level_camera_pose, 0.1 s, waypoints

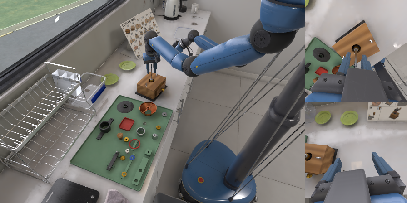R 123 735 1181, -63 75 18, 27 0 96, 94. L -2 721 980, 1 100 0, 97 -1 24, 34. Base. Camera 1737, 1 71 70, 100 -1 0
R531684545437575518527500596094 L499680495501600500597499524034 B500500500

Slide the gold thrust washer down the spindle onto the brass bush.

L499680495501600500597499524040
